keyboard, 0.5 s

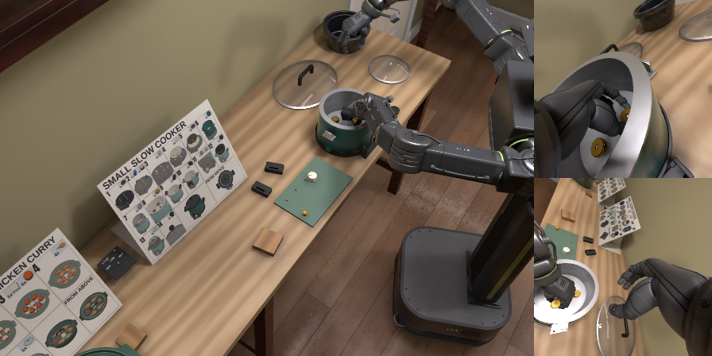R 259 1079 1319, 1 100 -1, -95 0 -32, 35, tips 13 15 104, 20 63 105, 5 63 105, -8 34 55, -18 33 50. L 294 1331 1248, 16 98 10, 62 -2 -78, 9, tips 7 -24 105, 21 -55 106, 6 -38 58, -8 -34 53, -18 -34 47. Base. Camera 1399, 0 80 60, 100 0 0

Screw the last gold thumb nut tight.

L> x3 thumb -12 14 3 index 11 -12 4
